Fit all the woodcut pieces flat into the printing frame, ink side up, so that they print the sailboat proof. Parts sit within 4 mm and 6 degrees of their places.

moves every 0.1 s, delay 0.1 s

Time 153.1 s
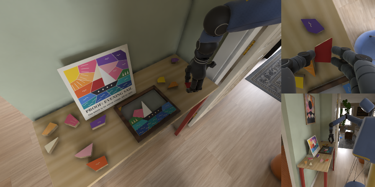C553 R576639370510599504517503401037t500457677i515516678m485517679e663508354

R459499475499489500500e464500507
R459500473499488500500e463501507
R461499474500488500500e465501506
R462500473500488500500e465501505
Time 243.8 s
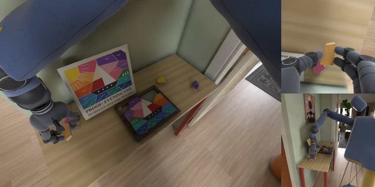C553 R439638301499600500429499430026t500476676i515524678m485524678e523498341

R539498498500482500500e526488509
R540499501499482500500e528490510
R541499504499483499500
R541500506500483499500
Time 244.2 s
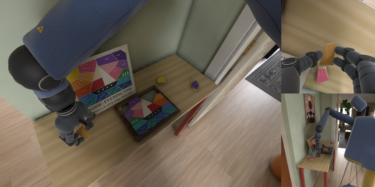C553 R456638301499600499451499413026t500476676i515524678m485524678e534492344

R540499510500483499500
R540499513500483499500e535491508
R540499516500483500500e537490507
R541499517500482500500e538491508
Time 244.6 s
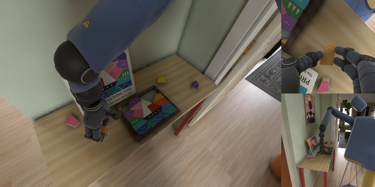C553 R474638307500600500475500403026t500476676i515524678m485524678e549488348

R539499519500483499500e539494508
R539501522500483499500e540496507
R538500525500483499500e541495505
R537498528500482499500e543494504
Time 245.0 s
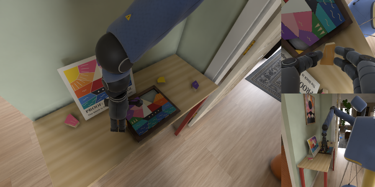C553 R492639316500600499502499400026t500476676i515524678m485524678e566484351

R533498529500482499500e540496503
R530498530500483500500e537496501
R527499532500483500500e541507506
R527499533501483499500e547520510
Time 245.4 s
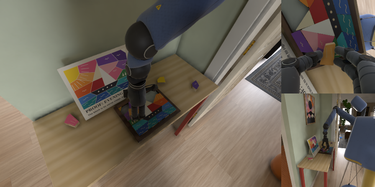C553 R507638330500600499529499404026t500476676i515524678m485524678e585481353

R526499533501483499500e548527511
R525499532501483500500e542520506
R521499529501483500500e530508501
R518499525501482499500e526511501
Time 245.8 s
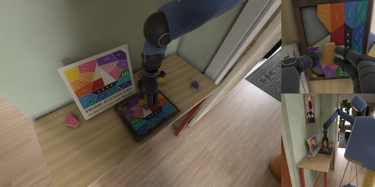C553 R518639346500600499553499415026t500476676i515524678m485524678e605490356

R515500521501482499500e526518503
R514501518500483500500e521513502
R511502515500483500500e513506501
R507502511501483500500e510511502
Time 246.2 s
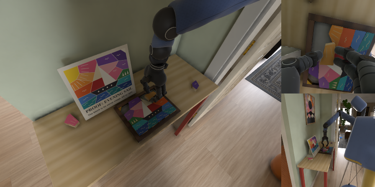C553 R525639355500600499574499433026t500476676i515524678m485524678e616494357

R503502506501483499500e511518504
R501502502501483499500
R499504499500484500500
R498504498500486500500
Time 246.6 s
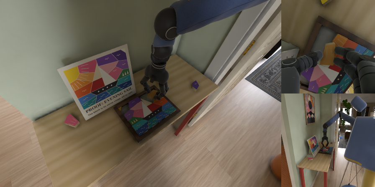C553 R527641358501600499589499455026t500476676i515524678m485524678e619499358

R499505498501489500500
R499505499501492500500
R499503499500496500500
hold
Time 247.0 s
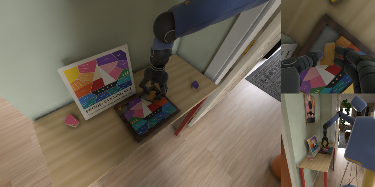C553 R526644358501600500595499469026t500476676i515524678m485524678e618500358

hold
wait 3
R498498498
R498498498500499500500
hold
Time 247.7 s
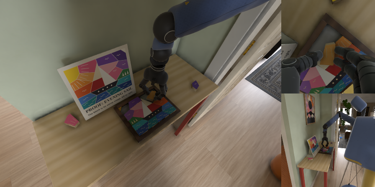C553 R526644358501600500595499469026t500476676i515524678m485524678e617500359

hold
R500500499500501500500
R500501499t500505499
R499503499
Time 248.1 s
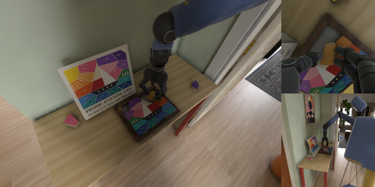C553 R526644358501600500595499469026t500476676i515524678m485524678e617500359

R499504499t500504499m500495499
R499504499i500496499
R500503499i500497499m500496499
hold
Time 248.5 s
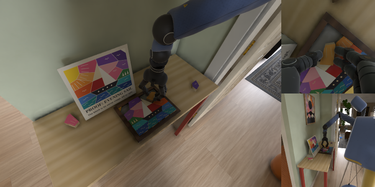C553 R526646358501600499595499469026t500475677i515524678m485524678e617502359

hold
hold
R499499497
R500499496500500499500
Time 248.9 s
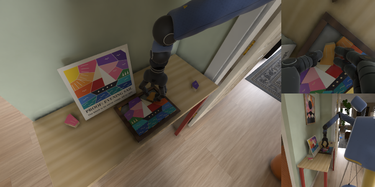C553 R526646358501600500595499469026t500476677i515524678m485524678e617502359

R501499496
R501498497
hold
R500499498
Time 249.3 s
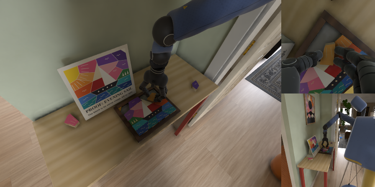C553 R527646357501600499595498469026t500476677i515524678m485524678e617502359

hold
R499499498
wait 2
Rt500503499i500498499m500497499
Rt500501500i500499500m500499500
Rt500499500i500501500m500501500
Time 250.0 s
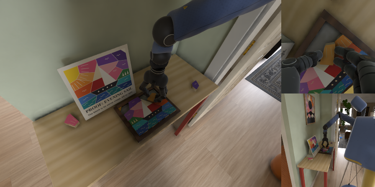C553 R527647356501600499595498469027t500475677i515524678m485524678e617502359

Rt500498500i500502500m500502500
Rt500497500i500504500m500503500
Rt500496500i500505500m500504500
Rt500496500i500503500m500504500
hold
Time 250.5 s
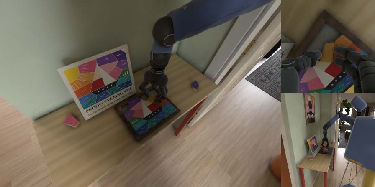C553 R527647356501600499595498469034t500472677i515528678m485527679e617502359

hold
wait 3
R499490499t500494500i500506500m500505500
R500481500e504488495
R509477503501499500500
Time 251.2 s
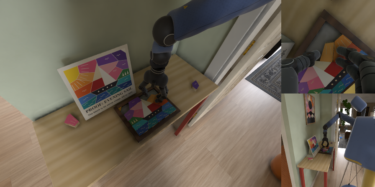C553 R527645356501600499595498469041t500468677i515531678m485531679e617501359

R520478507500498500500
R531484513500497500500e541504491
R538492517500497500500e548516492
R540497516500497500500e545514490
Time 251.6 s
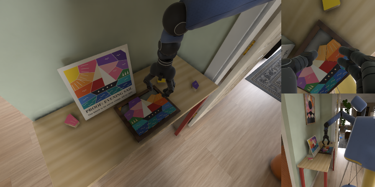C553 R535636360501600500596499472049t500463677i515535678m485535679e629497355

R539497515500497500500e539507487
R539497516500497499500e538507486
R541497517500496499500e543521486
R542498516500497500500e544522485
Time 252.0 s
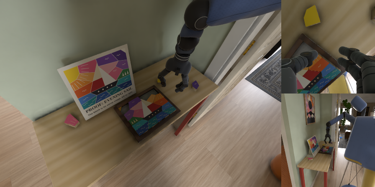C553 R553636368500600500597499476049t500463677i515535678m485535679e647501350

R542500515501497500500
R540499516501497499500
R540500516500497499500
R540500518500497500500
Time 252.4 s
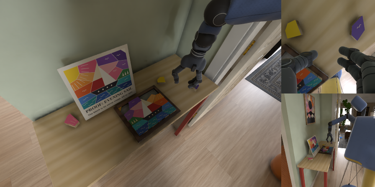C553 R572636376500600500598500481049t500463677i515535678m485535679e665508343

R540501518501497500500e525506483
R538504515501497499500
R532508511501497499500
R519514505
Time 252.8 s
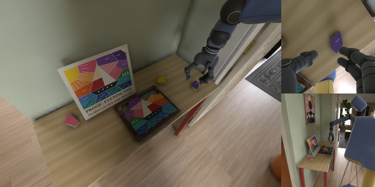C553 R589637384500600500599500486049t500463677i515535678m485535679e677511335

R508517501e505516501
R501510499e502513502
hold
R499498498500500500500
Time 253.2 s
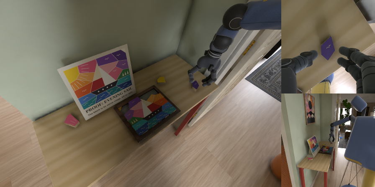C553 R595644386500600500599500488049t500463677i515535678m485535679e680516334

hold
hold
R500501500
R499504502501499500500
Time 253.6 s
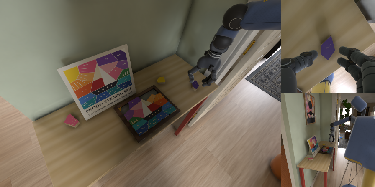C553 R595644386500600500599500488049t500463677i515535678m485535679e680516334

R499507502
R499509501
R499509500
R499509499e502514502
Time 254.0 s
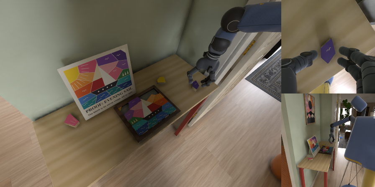C553 R595647387500600500599500489049t500463677i515535678m485535679e679518335

R500507499e504517501
R500506499e504515500
hold
hold
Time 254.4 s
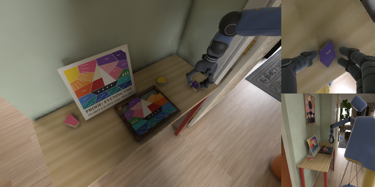C553 R595651387500600500599500488049t500463677i515535678m485535679e680523336

hold
hold
R499499498t500506500i500496500m500495500
Ri500495500m500494500
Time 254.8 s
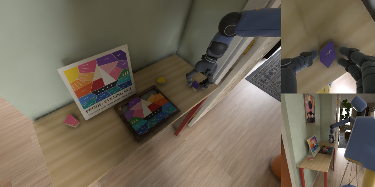C553 R595651387500600500599500489049t500463677i515535678m485535679e680523336

Rt500506500i500495500m500494500
Rt500506499i500495500m500494499
Rt500506500i500495500m500494500
Rt500506500i500495500m500494500
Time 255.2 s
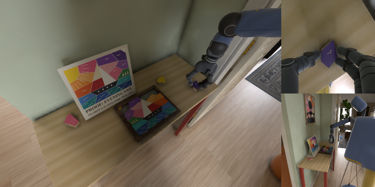C553 R595651387500600500599500489035t500471677i515529678m485528678e680523336

Rt500501500i500499500m500499500
Rt500504498i500498499m500497498
Rt500507497i500496498m500495498
hold
Ri500495499m500494499
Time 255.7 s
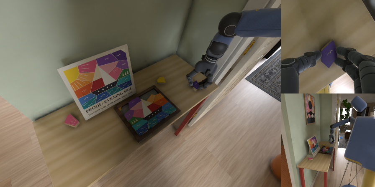C553 R595651387500600500599500489032t500472677i515528678m485527678e680523336

R499496499
R499488499
R498479497
R490473491
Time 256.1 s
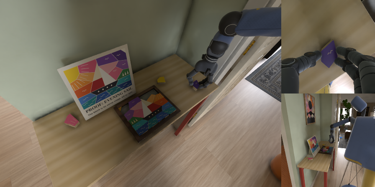C553 R595650387500600501599500489032t500473677i515528678m485527679e681522335

R479473484
R468481478
R462491474499501500500e480492514
R459497473e476494517
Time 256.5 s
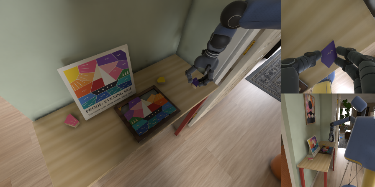C553 R587640381500600501599500489032t500473677i515528678m485527679e678518336

R458499472e474496518
R458499473
R457497475500501500500
R456498475
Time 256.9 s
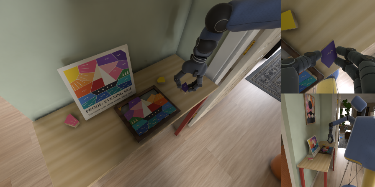C553 R569639369500600500599500488032t500473677i515528678m485527679e666515344

R456499476e465497519
R456498478e463495517
R458497479e463497516
R456498479e461500516
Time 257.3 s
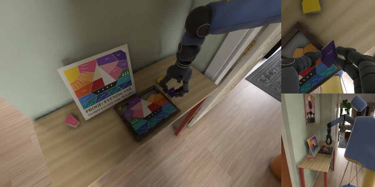C553 R550639359501600501599499487032t500473677i515528678m485527679e648513353

R454499481500501501500e457501516
R454500483e456501515
R454497485e456500512
R454497484500500500500e455501510
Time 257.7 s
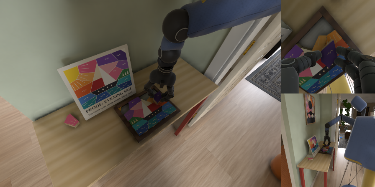C553 R530639351501600501599500486032t500473677i515528678m485527679e628511360

R454499484e455503509
R454499484e455503508
R456500484500501500500e456503506
R457502486e458505505
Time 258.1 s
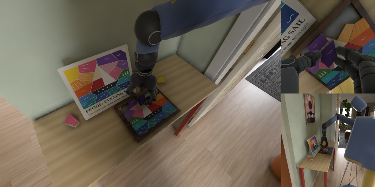C553 R510639344501600500599499486032t500473677i515528678m485527679e606511364

R461504488e463508504
R471508491500500501500e473510503
R483511495e485511502
R492506498
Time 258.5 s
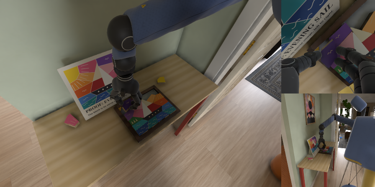C553 R494641339501600500599499485032t500473677i515528678m485527679e588513365

hold
hold
hold
R498501499
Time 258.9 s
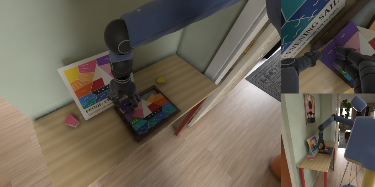C553 R492643339501600500599499485032t500473677i515528678m485527679e586515365

R497502500499500500500t500505499i500496499
R498504501m500495498
R499505500
R499505499
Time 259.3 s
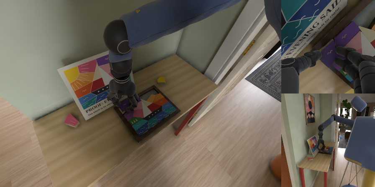C553 R491645339501600499599499485032t500472677i515528678m485526678e586516365

R498504499t500505499m500496499
Ri500497499
hold
hold
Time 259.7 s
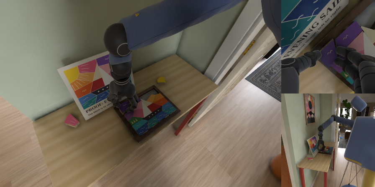C553 R491647339501600499599499485032t500472677i515527678m485526678e585518366

R501499498
R502499498
R502499498
R502498498
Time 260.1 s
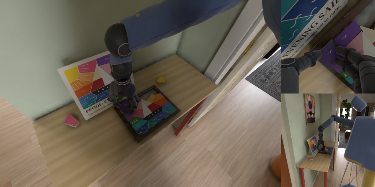C553 R491647339500600499599499485032t500472677i515527678m485526678e586518366

R502498499
R501498499
R501499498
R501499498
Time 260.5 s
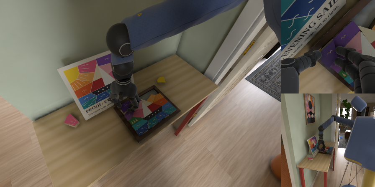C553 R492646339500600499599499485032t500472677i515528678m485526678e587517366

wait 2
Rt500504499i500498500m500497499
Rt500501500i500499500m500499500
Rt500499500i500501500m500501500
Rt500498500i500502500m500502500
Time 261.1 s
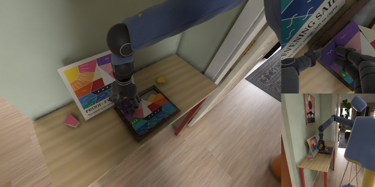C553 R493646339500600499599499485033t500472677i515528678m485527678e587517366

Rt500497500i500504500m500504500
Rt500496500i500505500m500505500
Rt500495500i500503500
Rt500497499
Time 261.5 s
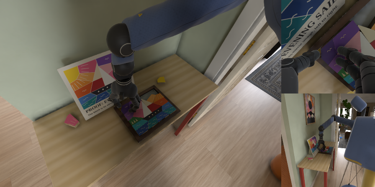C553 R493646339500600499599499485042t500468677i515532678m485531678e587517366

hold
hold
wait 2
R500491498t500492500i500508500m500509500
R499482497501501500500t500484500i500517500m500517500
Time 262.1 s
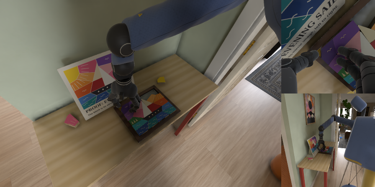C553 R493646339501600499599499485045t500465676i515533678m485533678e587517366

R498479490501506500500t500480500i500521500m500521500
R497483483500512499500
R495489480500516499500
R492494479500517500500e488497499
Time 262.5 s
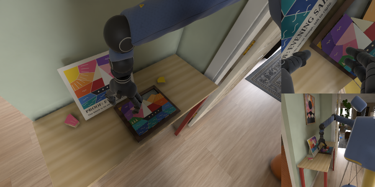C553 R492638334501600500596499472086t500445677i515554678m485554679e587513365

R489497479500517500500e481490496
R486499479500517499500e476485494
R485499477500517499500e476492495
R483498476501517500500e477500498
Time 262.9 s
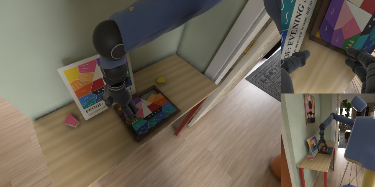C553 R487638325501600500585499447089t500444676i515555678m485555678e578509363

R482499477501517500500e476506499
R480501478500517500500e475508499
R478500477500517500500e474508497
R477499477500517500500e472507496
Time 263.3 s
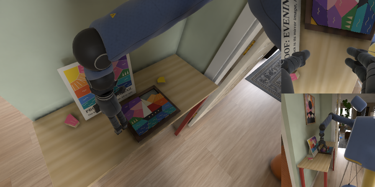C553 R479638315501600501568500427089t500444676i515555678m485555678e566509361

R476498478500517500500e472506495
R474497479500517500500e469493490
R473499479500517500500e465486485
R471499480500517500500e466493486
